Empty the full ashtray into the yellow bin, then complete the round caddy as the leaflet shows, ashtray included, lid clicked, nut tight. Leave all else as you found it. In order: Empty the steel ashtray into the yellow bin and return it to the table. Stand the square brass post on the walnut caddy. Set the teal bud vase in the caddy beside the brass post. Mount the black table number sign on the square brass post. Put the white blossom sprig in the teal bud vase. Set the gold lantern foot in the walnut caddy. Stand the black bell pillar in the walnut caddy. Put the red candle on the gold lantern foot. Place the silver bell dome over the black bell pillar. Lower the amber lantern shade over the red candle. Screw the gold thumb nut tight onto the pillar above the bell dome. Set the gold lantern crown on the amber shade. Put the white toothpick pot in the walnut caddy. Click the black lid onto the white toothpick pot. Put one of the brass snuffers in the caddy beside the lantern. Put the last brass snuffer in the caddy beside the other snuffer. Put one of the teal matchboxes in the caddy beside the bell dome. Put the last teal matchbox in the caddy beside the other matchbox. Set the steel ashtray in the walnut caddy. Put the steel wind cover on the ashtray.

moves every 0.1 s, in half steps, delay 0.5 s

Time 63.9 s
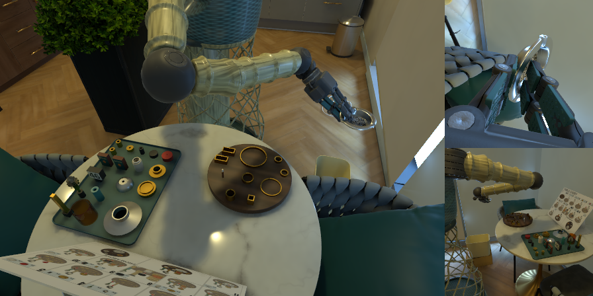C546 R604640430570558458550418471016e478574377

R500500500 B500500544
B500500538
R498500498 B500500531
B500500522
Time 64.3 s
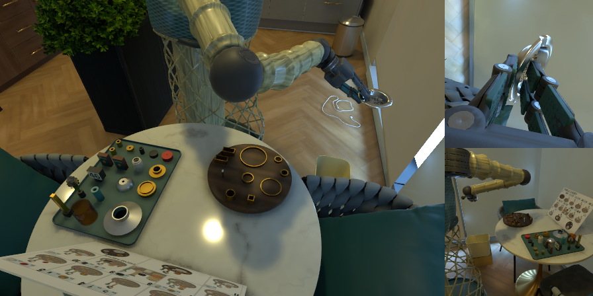C546 R625639455577558473555418481016e512574377

B500500514
R498498498
hold
hold
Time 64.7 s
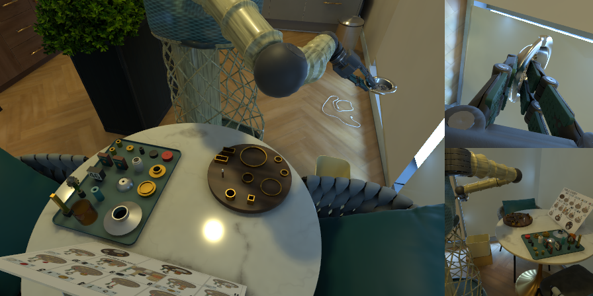C546 R636640471579558482557418488016e532574381

R500500502500502500500
R500500502
hold
hold
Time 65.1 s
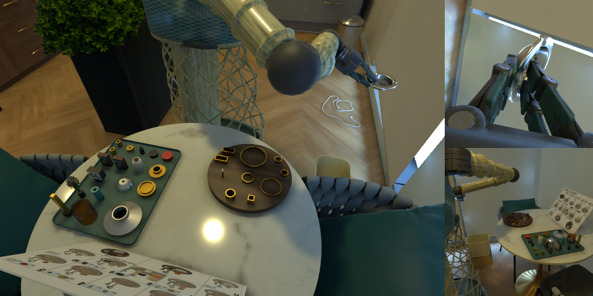C546 R638640474580558484557418489016e536574382

R486502497500506500500
R469506491500512500500
R449510485500520500500
R433514482500528500500
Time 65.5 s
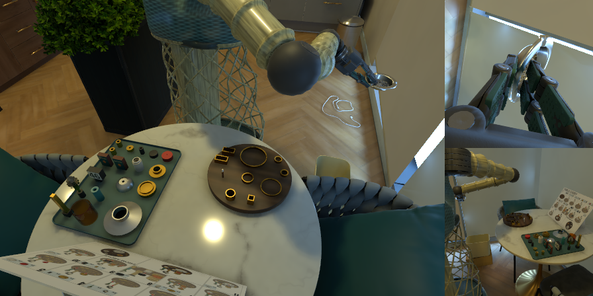C546 R637640474580558483557419489016e537574382

R424518479498532500500e480546504
R420520477498534500500
R422528475498534498500
R430540473498532498500
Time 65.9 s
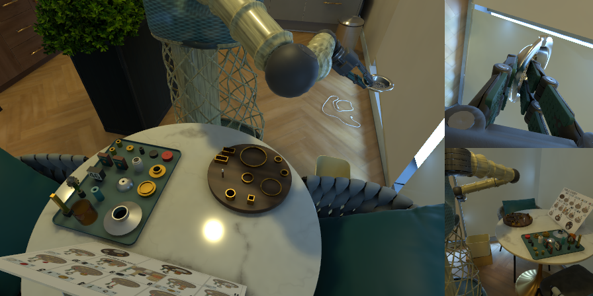C546 R631641472578558477556419484016e534577382

R444558471498528498500
R463572470496524498500e475556514
R484584472496516496500
R504588476496508496500
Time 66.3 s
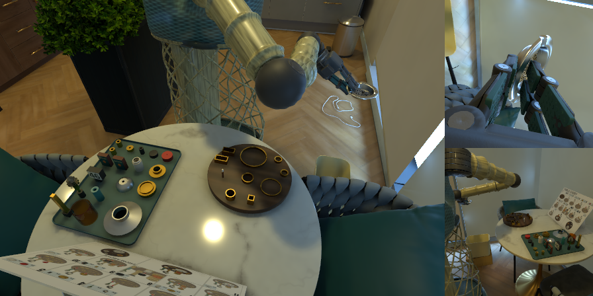C546 R614645467570558459550418471016e529586382

R516588477496504496500
R522588480496500496500
R522588480496498496500e498532518
R524588480496500496500e498536520
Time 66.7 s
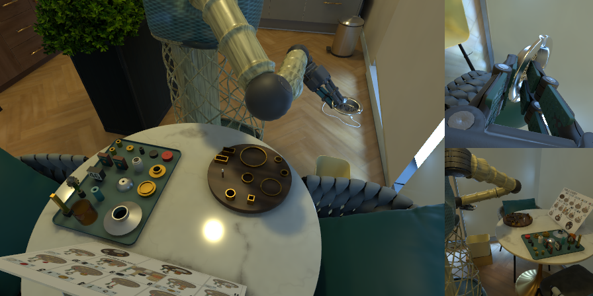C546 R606660461563555446543417465016e524597385

R524588480496500496500e502536522
R524588480496498496500e506534525
R524588480496498496500e508534527
R524586480498500496500e509534529
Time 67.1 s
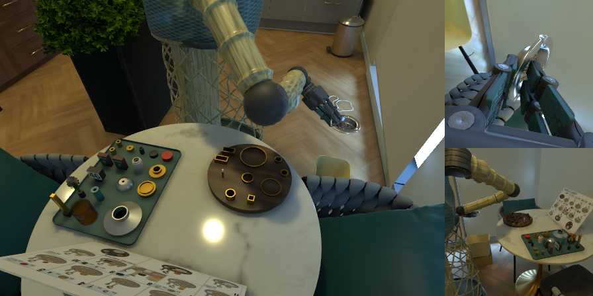C546 R611680456564551443539414467016e525604389

R522580482498500498500e509532529
R519570486498498498500e508530527
R513552489498498498500
R511532493496498502500
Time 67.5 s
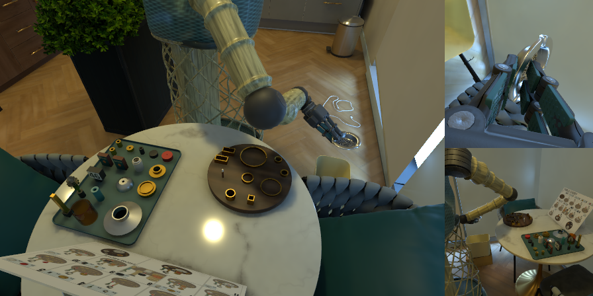C546 R616699451566547442536412470016e526612395

R506516497483488514500
R502504500465476531500
R500498502447466547500
R502498502437460556500e568454508
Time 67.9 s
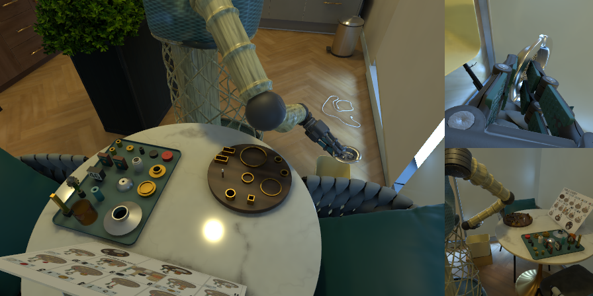C546 R620714448567544441534410472016e527618400

R502498502430456560500
R500498500432458558500
R502498500441464551500
R502498500452470544500e556464521
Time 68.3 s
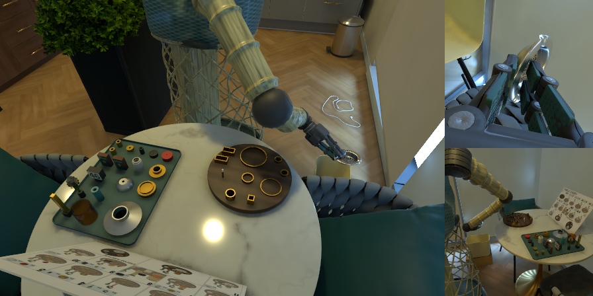C546 R620717447568544441555416500016e536613401

R500498502456472540500
R500498502456474538500
R502498502456474538500
R502500502456472538500e549468533
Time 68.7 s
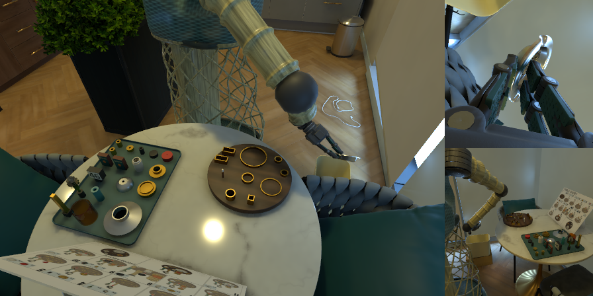C546 R620717447568544441573458554016e552603405

R500500502456472538500
R500498500456472538500
R500498502456474538500
R502498502456474538500e546472542
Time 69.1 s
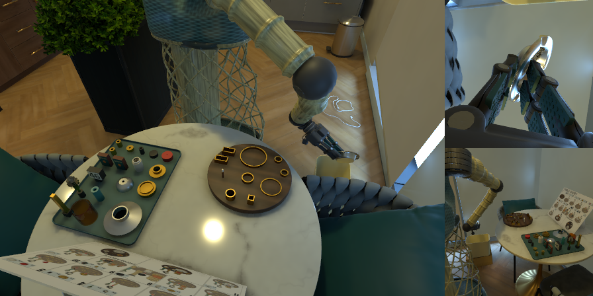C546 R620716447568544441565501576016e563595411

R502500502456472538500
R500500502456472538500
R500500502456472538500
R502498502456474538500e541476554
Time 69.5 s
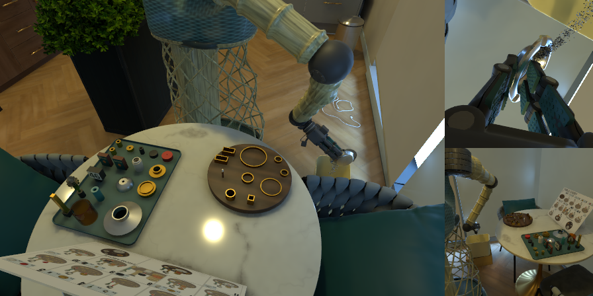C546 R620716447568544441541543580016e574588419

R500500502456474538500
R500500502458476536500
R500498502474484522500
hold
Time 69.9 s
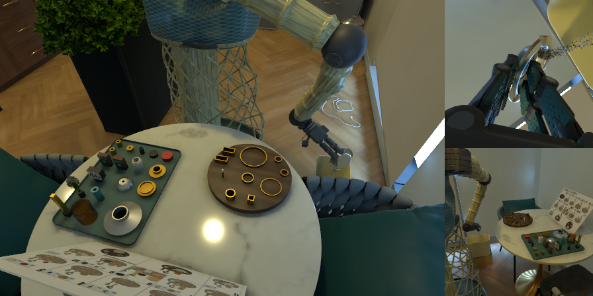C546 R620717447568544441512572568016e581584427

hold
hold
hold
R500500502520512484500
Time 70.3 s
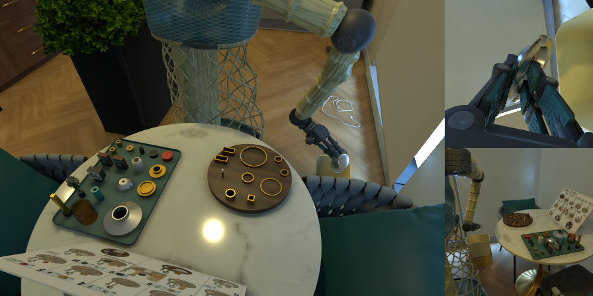C546 R621716447568544441478589541016e591578441

R500500500539526467500e463520440
R498500498555536453500
R498500498568542440500
R500500500572546434500e422548412
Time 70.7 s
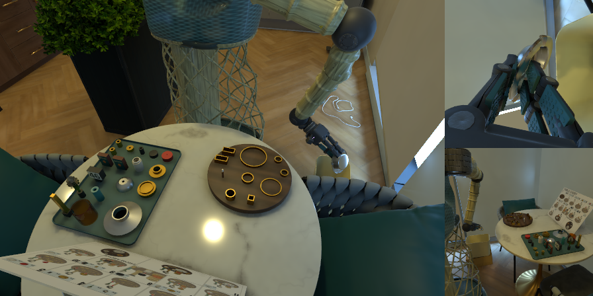C546 R620716447568544441478589541016e591578441

R500500500574548435500
R498500498575548433500
R498498498575546433500e412554436
R500498498575546433500
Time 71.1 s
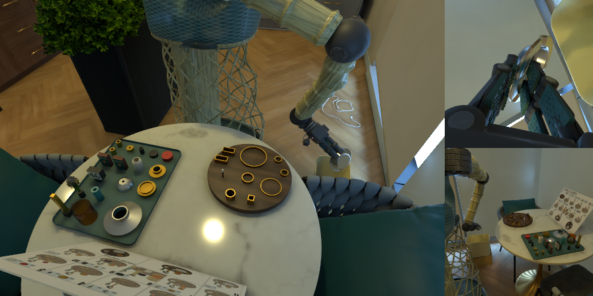C546 R620716448567545441520566572016e581584426

R500498498572548434500
R498500498572548434500e409562463
R498498500570544436500
R496486502546528456500
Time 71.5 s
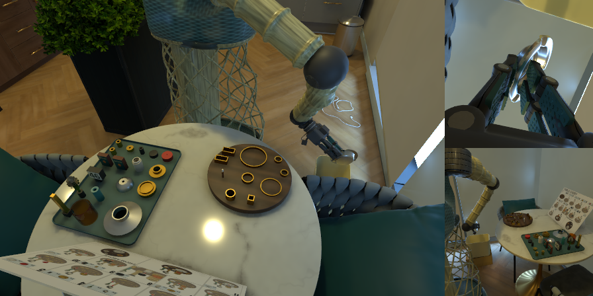C546 R620717448567545441562511578016e568592414

R493470505522512482500
R489452511513508493500
R485434515513508493500e478478472
R478416516515510491500e471474465
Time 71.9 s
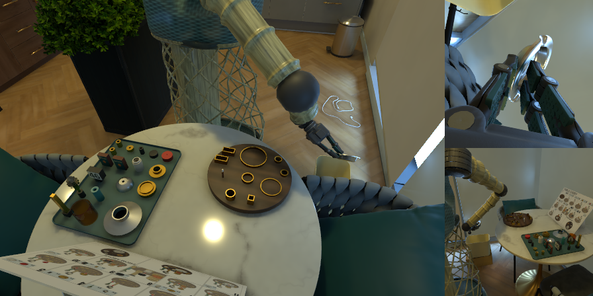C546 R620716447567545441571437532016e544608403

R476406520519510490500e471470463
R476400522519512488500e473470465
R476396522519514488500e473472469
R476400522519514490500e474476474
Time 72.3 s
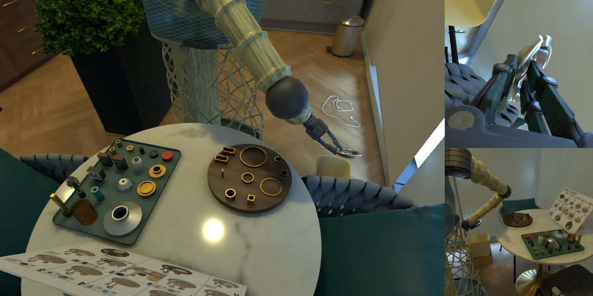C546 R618706450566547441566427517016e539605398

R476398522519514490500e474478476
R474396522519514490500
R476396522519514488500
R476398522519514488500
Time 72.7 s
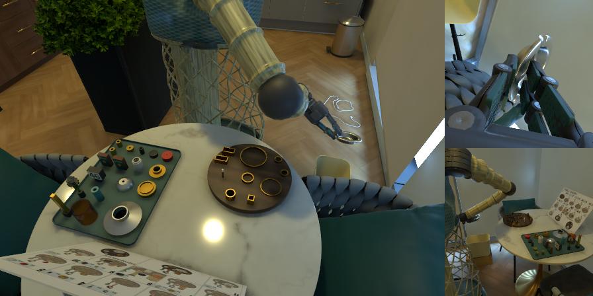C546 R613688454565550443562421502016e534600392

R478404522519514490500e487490489
R480416518517512492500e491494493
R482430516513512493500e498494496
R489448513509508495500e502496500
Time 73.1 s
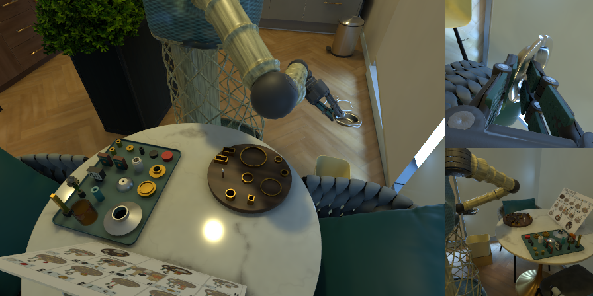C546 R607663459563554445554418481016e528593385

R493466509504506496500e502498498
R496484504502502498500
hold
hold
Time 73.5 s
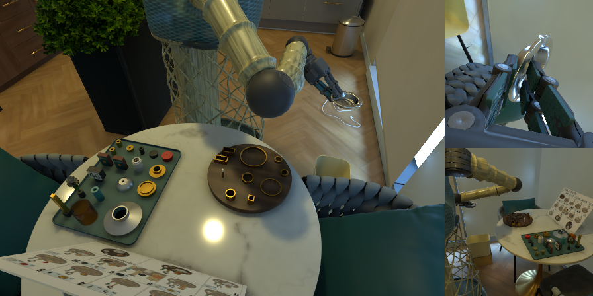C546 R602644463562557446546418466016e526591383

hold
hold
hold
B500500494
